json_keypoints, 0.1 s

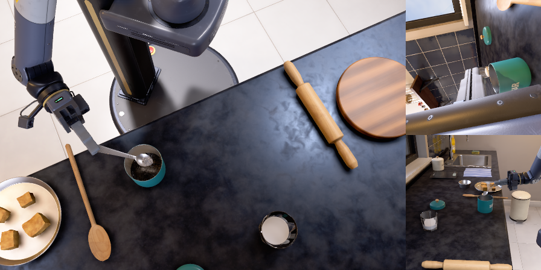R 44 -460 135, 84 -52 -14, -18 -2 -98, 1. Camera 334 -581 899, -10 28 -95, 94 34 0
{"arm": {"points": [-56.7, -397.0, 151.9, 46.1, -459.4, 145.4, 42.4, -459.8, 124.7]}}

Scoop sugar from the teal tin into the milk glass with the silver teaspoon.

{"arm": {"points": [-57.0, -396.4, 151.5, 45.7, -458.7, 144.4, 42.2, -459.2, 124.7]}}
